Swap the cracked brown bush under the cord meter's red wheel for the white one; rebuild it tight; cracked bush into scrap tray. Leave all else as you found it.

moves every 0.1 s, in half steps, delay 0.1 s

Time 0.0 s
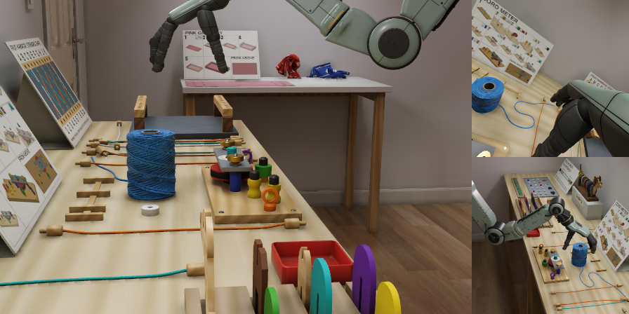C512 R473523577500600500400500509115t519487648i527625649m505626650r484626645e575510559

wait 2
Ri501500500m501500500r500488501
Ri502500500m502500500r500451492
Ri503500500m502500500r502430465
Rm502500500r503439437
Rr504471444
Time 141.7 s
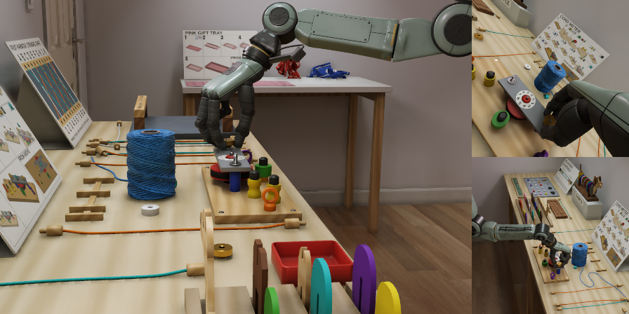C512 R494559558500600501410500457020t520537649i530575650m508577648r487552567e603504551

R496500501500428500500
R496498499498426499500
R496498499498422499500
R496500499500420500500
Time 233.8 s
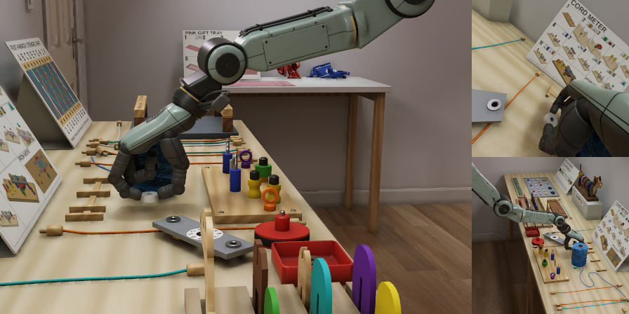C512 R461574501499600500401499488013t523533629i524577631m508554578r486551569e569486529

hold
hold
R506490498
R510482497500498500500
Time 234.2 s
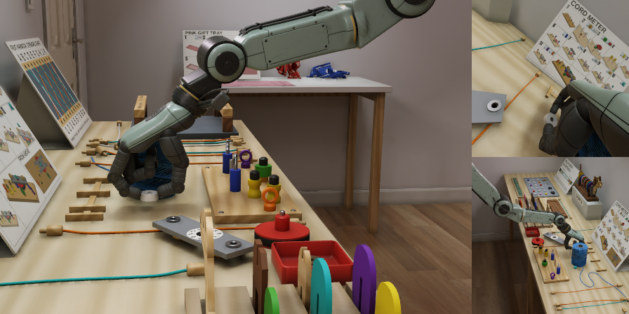C512 R461573501499600500401500488013t523533629i524577631m508554578r487551569e569486529

R513476496500496500500
R516472498500496500500
R520468498500494500500
R526466503499492498500
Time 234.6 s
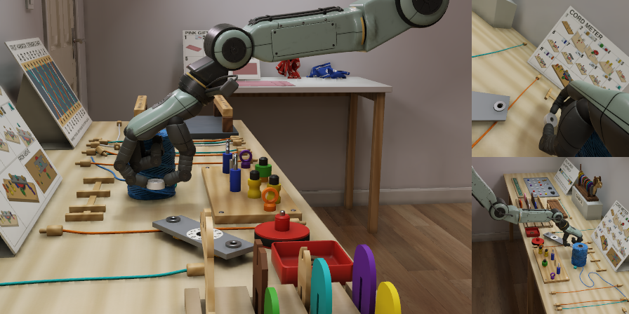C512 R464568500499600501401499485013t523533629i524577631m508554578r487551569e574490530

R536468511499484498500
R547472520500476500500
R551476527500474500500
R551476527499474498500
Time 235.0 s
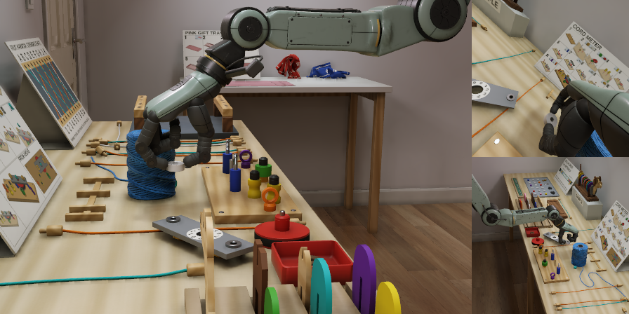C512 R473561503499600501404499471013t523533629i524577631m508554578r487551569e584496534

R549478526499474498500
R545480529499476498500
R536488540499476498500
R527496551499476498500
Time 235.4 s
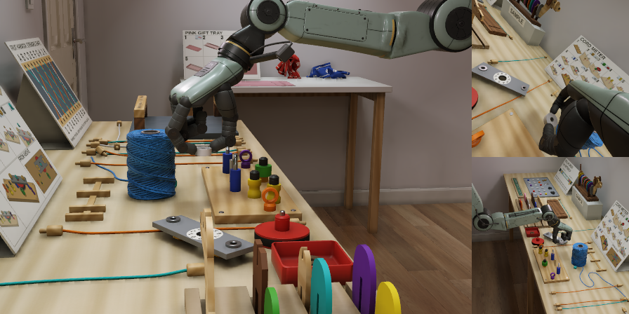C512 R484556509499600500411499454013t523533629i524577631m508554578r487551569e593501539

R522502558499476498500
R521502561499476498500
R520502559499478498500
R520500557501478498500
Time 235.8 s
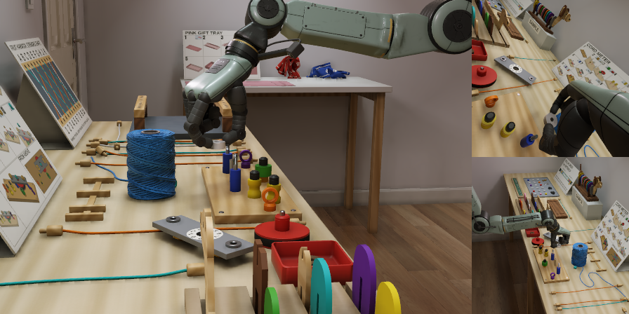C512 R489556522499600500422499438013t523533629i524577631m508554578r487551569e596502544

R520500559501478498500
R518504557500478500500
R513514548500482500500
R508524537501486498500
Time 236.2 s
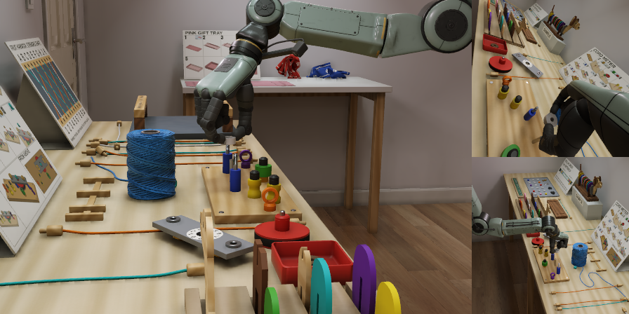C512 R493557534498600500433499426013t523533629i524577631m508554578r487551569e596502548

R505530524501492498500
R503532510
R501528504
R502520501
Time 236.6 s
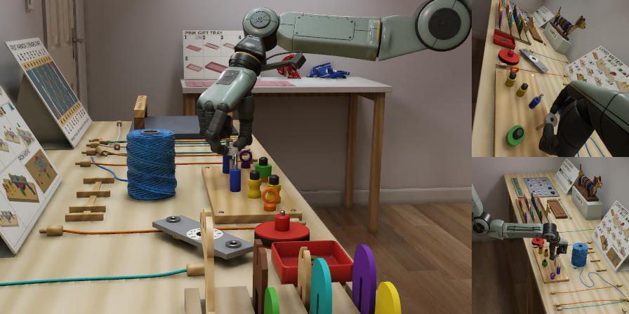C512 R494562539499600500437499422013t523533629i524577631m508554578r487551569e594501550

R501510502
R500504500
hold
hold
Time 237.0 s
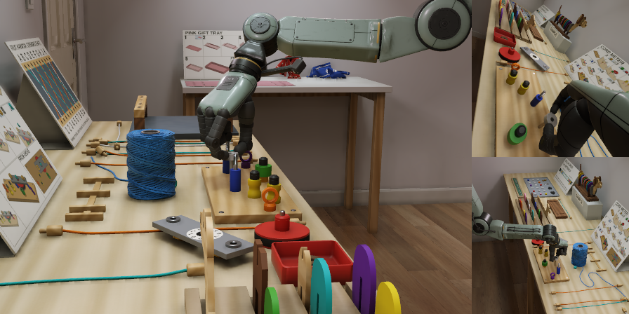C512 R494565539499600500437500422013t523534629i524577631m508554578r487551569e594501551

R500504500
R500506500
R502508499
R502508499
